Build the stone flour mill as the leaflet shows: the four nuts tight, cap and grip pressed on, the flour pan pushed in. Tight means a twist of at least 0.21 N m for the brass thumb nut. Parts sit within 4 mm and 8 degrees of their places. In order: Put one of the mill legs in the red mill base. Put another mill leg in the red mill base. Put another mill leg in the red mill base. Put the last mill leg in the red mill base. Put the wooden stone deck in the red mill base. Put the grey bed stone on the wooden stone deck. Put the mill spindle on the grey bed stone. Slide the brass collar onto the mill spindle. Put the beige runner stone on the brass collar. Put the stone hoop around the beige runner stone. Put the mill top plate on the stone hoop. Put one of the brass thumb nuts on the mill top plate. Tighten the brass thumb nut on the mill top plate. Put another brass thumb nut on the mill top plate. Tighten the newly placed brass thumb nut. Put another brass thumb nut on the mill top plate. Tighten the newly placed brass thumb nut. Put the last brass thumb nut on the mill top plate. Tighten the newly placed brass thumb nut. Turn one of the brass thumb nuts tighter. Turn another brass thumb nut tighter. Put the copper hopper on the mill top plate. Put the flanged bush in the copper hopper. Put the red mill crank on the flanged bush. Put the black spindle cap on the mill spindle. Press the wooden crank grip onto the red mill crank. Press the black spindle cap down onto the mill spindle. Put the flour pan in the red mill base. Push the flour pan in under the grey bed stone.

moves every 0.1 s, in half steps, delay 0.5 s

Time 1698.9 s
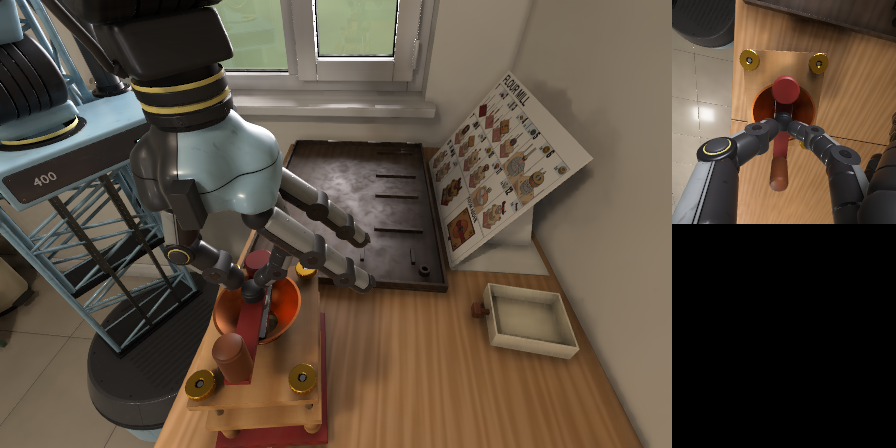C540 R470561307502600500600498504009t500482677i530624657m500514679r470622659e397428372

hold
hold
Rm500501500
Rt500489504i500496503m500511503r500499500
Rt500469508i500485511m500536507r500488509
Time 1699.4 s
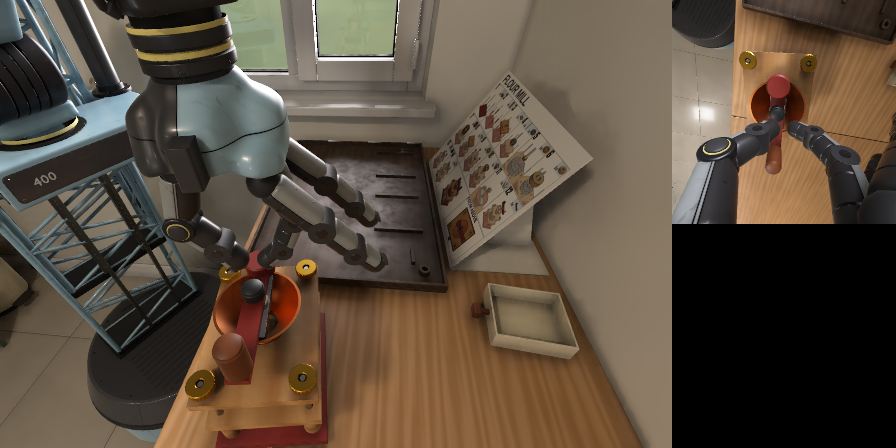C540 R472554307502600500600498504008t500483676i530624657m500514678r470622659e395427373

Rt500439504i500474517m500550505r500476515
Rt500437498i500472517m500552500r500479512
Rt500449492i500479511m500543494r500488506
Rt500472493m500530493r500498500
Rt500486495r500503497
hold
R503500500t500499499i500497501m500500499r500499498
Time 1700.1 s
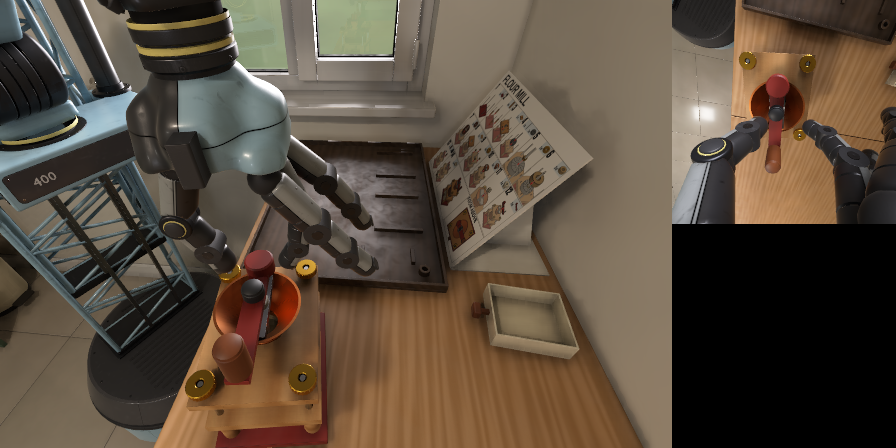C540 R472553307502600500600498504062t500458683i530611667m500544685r470607671e395427373

R506500501499498498500t500504499i500494500m500495499r500496497
R511502501499494498500t500508500i500491501m500492500r500492498
R521504501499486498500t500510500i500490500m500491500r500492498
R534506501500480500500t500511500i500489500m500490500r500492499
R547508503499476498500t500509499i500490499m500490499r500491499
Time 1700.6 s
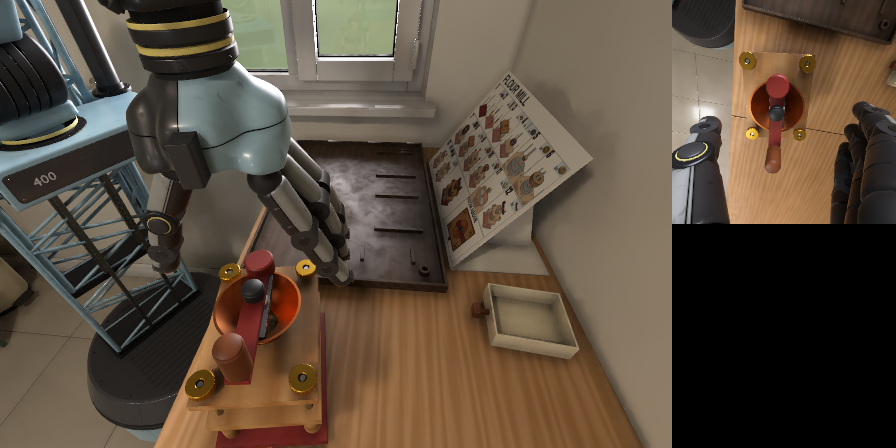C540 R472553307502600500600498504152t500408676i530591678m500589678r470589681e395427373

R555508507499472498500t500507499i500497499m500496499r500497499
R556508509496470498500t500505500i500497500m500497500r500496500
R558508507496472498500t500498501i500498501m500497501
R558508507497472497500t500508502i500491501m500491501r500492501
R558508507497470497500t500499500i500499500m500499500r500499500
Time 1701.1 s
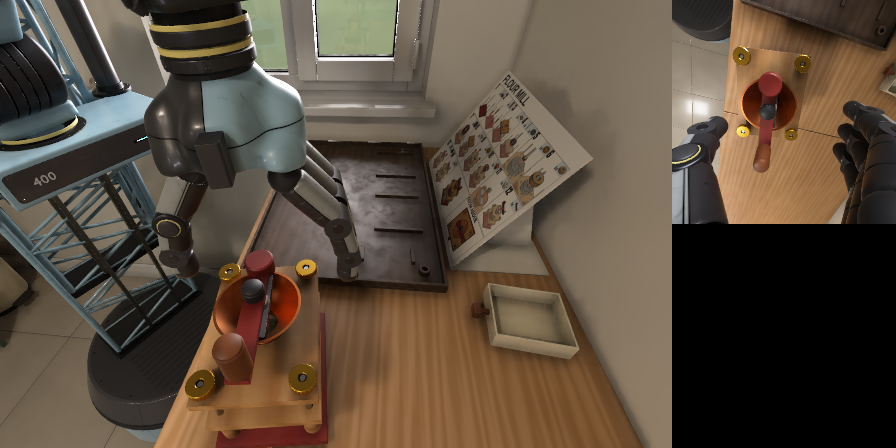C540 R477554307502600499599498513136t500419677i530578679m500578678r470578679e397428372

R556508506497470497500t500501500m500501500
R555506507496472498500t500499498m500504499
R553506505496472498500
R555506507497472497500t500501499
R558510507497472497500m500501500
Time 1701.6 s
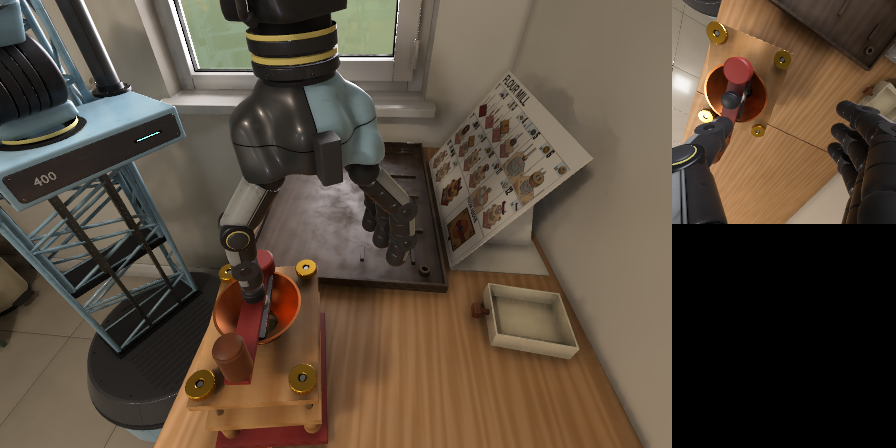C540 R491556309504600498593497537122t500424677i530570679m500570678r470571678e405433369

R560514508497470497500
R563518511497470497500
R563520511497472497500
R563524514497472497500
R561530518496472495500
